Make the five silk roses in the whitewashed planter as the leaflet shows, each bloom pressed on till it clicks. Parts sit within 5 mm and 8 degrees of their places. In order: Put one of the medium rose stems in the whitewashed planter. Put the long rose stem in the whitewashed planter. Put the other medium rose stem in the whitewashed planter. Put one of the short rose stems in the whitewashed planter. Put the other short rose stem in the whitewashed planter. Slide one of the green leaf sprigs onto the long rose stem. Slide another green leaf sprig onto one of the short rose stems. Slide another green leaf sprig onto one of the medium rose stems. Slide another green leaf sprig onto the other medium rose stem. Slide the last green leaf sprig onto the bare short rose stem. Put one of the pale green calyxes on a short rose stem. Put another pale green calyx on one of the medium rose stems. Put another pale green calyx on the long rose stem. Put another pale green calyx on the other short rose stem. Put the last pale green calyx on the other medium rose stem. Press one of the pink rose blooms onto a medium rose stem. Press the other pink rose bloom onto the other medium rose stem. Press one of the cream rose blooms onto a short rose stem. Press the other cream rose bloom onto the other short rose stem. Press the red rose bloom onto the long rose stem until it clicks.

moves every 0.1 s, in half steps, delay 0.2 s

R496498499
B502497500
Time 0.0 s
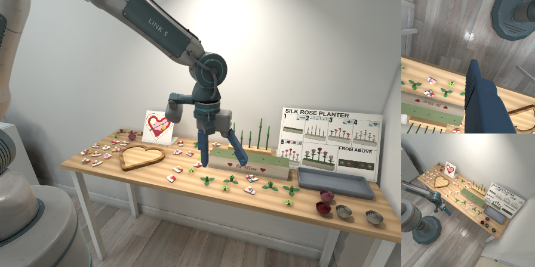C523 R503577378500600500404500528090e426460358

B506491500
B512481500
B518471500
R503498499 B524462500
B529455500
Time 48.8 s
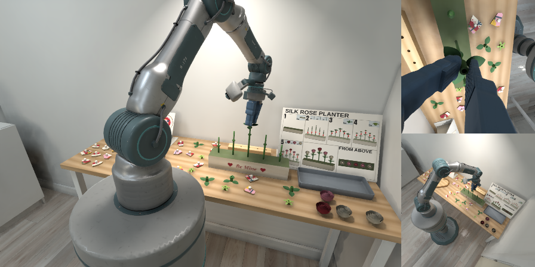C523 R552586471488598487431482430012e505473419

R499518497503500497500
R501538498506500494500
R499548497507500492500
R499542497507500492515
R495526496506500496511
hold
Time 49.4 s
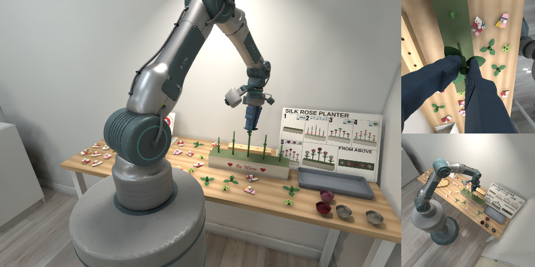C523 R553593471491599491431487429012e506474420

hold
hold
hold
hold
hold
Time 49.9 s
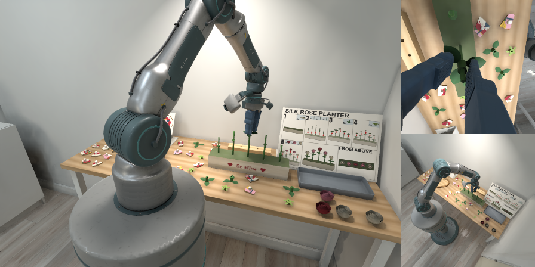C523 R553596470492599493430489429023e506474420

R495474496
R492450493
R492424493
R489422501500502500500
R470454532499506502500
R443500561499512504500
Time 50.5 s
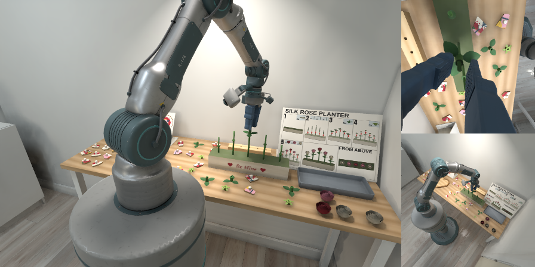C523 R551584470493599493430490429023e501468415

R424538580499514504500
R419550582501514504500
R420554581503512505500
R424556582503512503500
R423556584503514503500
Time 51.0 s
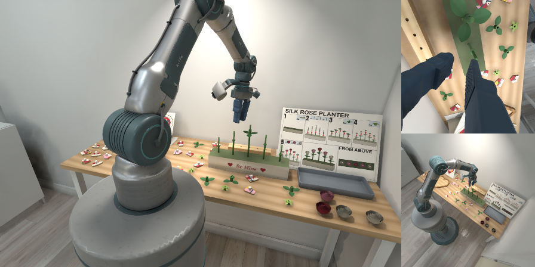C523 R535591488489599493423487437023e498474426

R419556584503514503500
R419554584503514503500
R419556584503512503500
R423560584503512505500
R426564581504512506500
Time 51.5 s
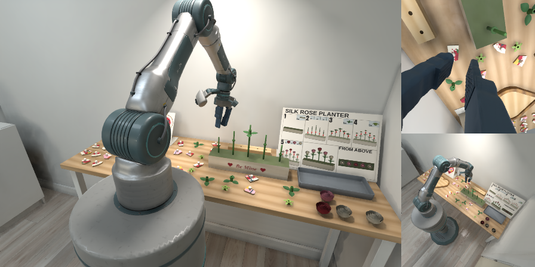C523 R517604507486599495417486446023e492486442

R429568577505514504500
R429572573505514504500
R433578568503514503500
R441580562503514503500
R457570547503510503500
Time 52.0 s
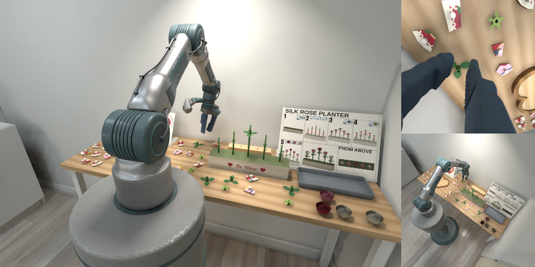C523 R499621527482598498412483455023e486503456

R471550528506508502500
R485528512
R492512504504502501500
hold
hold
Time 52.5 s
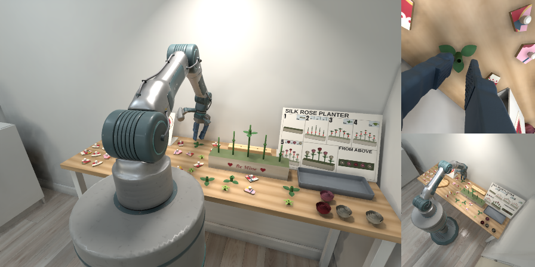C523 R490635536481598501409483461023e483514462

R501498498
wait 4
R501498498
hold
hold
R501514498
R502530501
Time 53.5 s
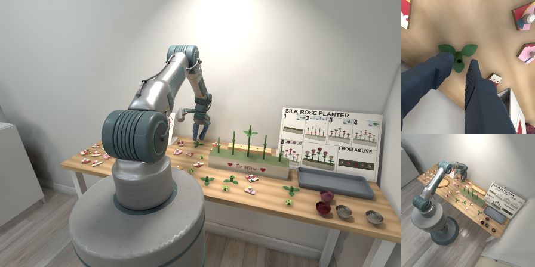C523 R490636537480598501409482461023e484514462

R500538500
R500528500500502500493
R503514499
R504502499
hold
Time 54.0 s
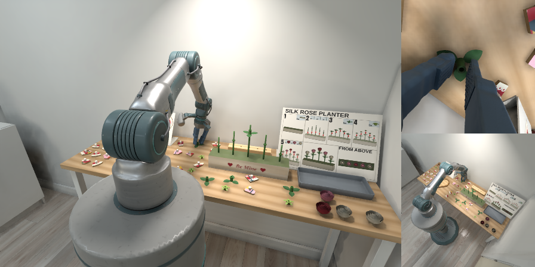C523 R491643537480598501409482462016e484520464

hold
R501496498500500500484
hold
hold
R499498497
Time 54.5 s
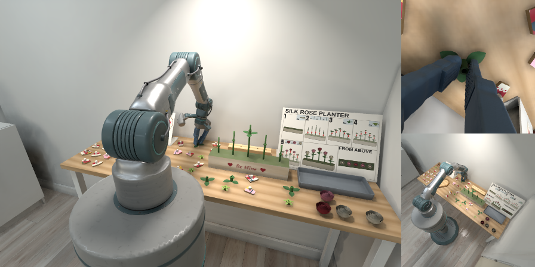C523 R491643537480598501409482462012e485520464

hold
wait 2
R504466489501498498500
R510432476
R524406455500496500500
R533404435499496502500
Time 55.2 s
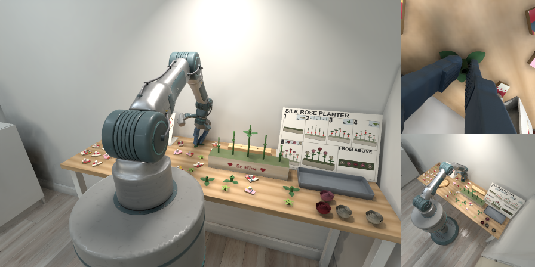C523 R492639536481598501409483461011e485514462

R539404422499496502500
R540406414498496499500
R540412412498496499500
R543418411497496501500
R542424409497494501500
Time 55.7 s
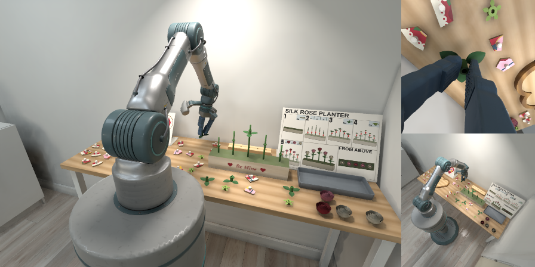C523 R500616519481598502411483458011e488489447

R541430404
R542444400496494499500
R544462401
R535492421497496501500
R524514449497496501500
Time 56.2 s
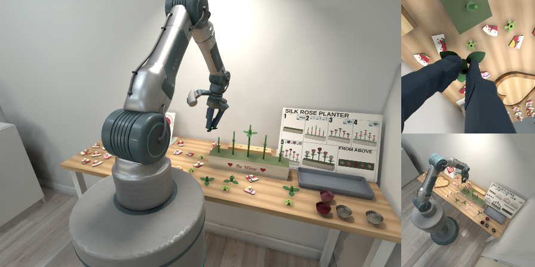C523 R511599496481598501412483455011e491473429

R511522474
R505512487
R500502494
hold
hold
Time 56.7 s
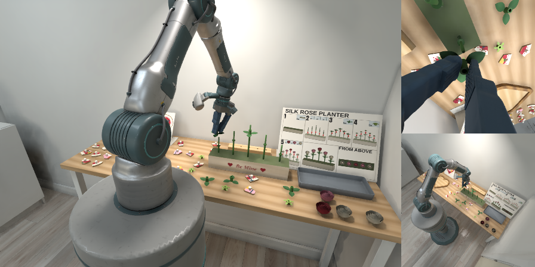C523 R516602486480598499413482453011e494473427

hold
hold
hold
R496498499
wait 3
R505498491
R510500482501498498500
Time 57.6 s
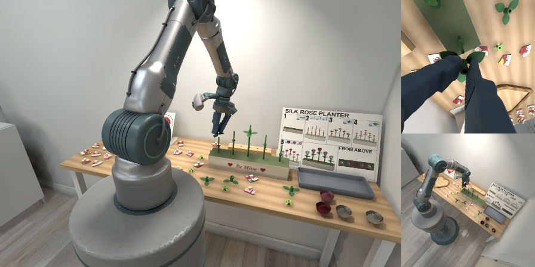C523 R516602486480598499413482453011e494473427

R510502482
R506504487
R504512493
R501518496
R499514497
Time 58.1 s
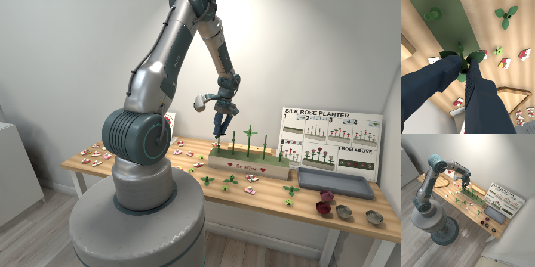C523 R518603483481598499414483452011e495473427

hold
hold
hold
hold
R498518499503500497500
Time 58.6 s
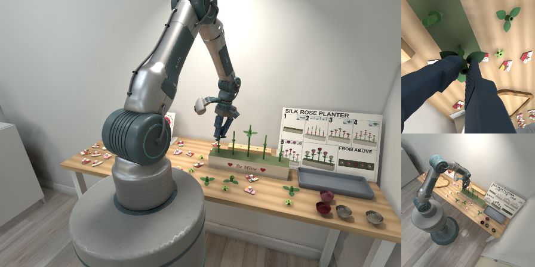C523 R518606483481598499414483452011e496474427

R498538499504500493500
R498550499505502491500
R499542497505502491514
R499524497504500495511
R499508497501500498500
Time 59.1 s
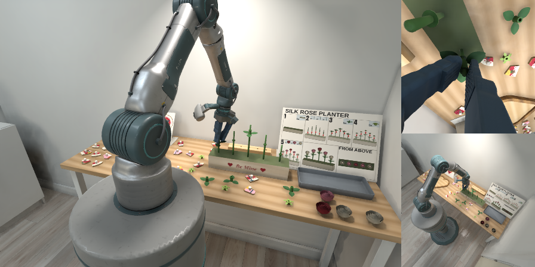C523 R518615483486599503413489453013e496476430

R498498499
hold
hold
hold
R495476496
R494452494
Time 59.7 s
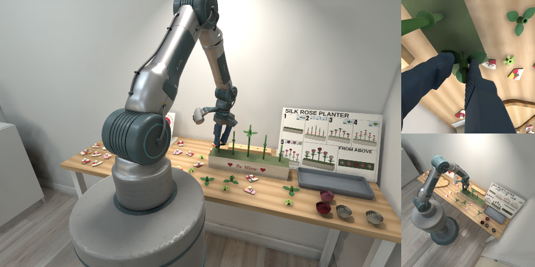C523 R518615483487599502413489453023e496477431

R496428494
R495422490500498500500
R486434461498484499500
R468456426494470500500
R454478398491460501500
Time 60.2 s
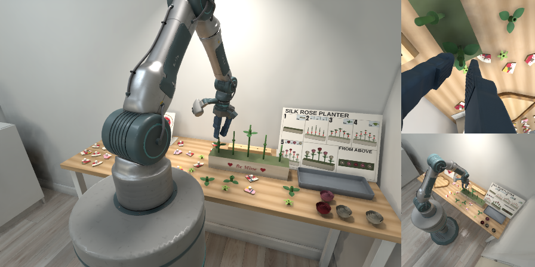C523 R517602482487599503413490452023e491468422

R448490392489456501500
R447508389489454501500
R451524397488454498500
R463534422490462499500
R476532454492474499500
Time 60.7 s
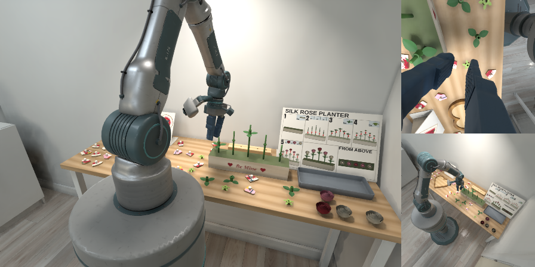C523 R506599457488599491436485425023e484460412

R487522475496486501500
R492512487498492499500
hold
hold
hold
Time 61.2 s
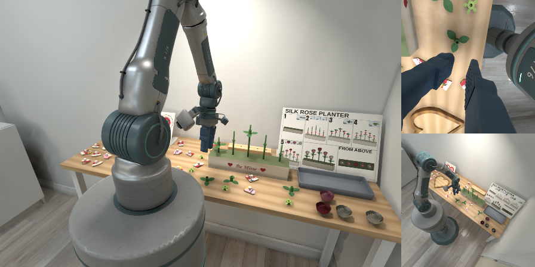C523 R502605447491598485450483415023e484461413

hold
R499508497e501510503
R499522497e501526503
R499538497e501542503
R500548500e502550507
R498556499e505554510
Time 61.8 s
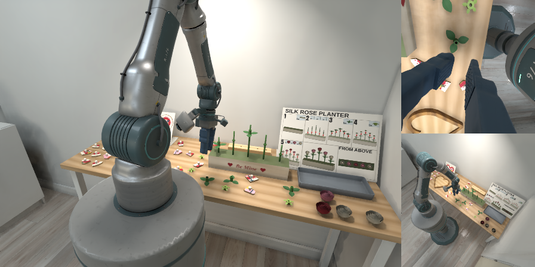C523 R502609447491598485450482415023e484465414

R498552499e504552508
R499546497e501548503
R499540497e500546500
R499540497e499546502
R498540499e499546502
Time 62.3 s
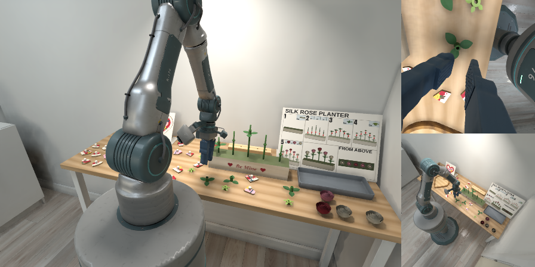C523 R502622447491598485450482415023e484478415

R498534499e497542497
R498520499e496530494
R499506497
hold
hold
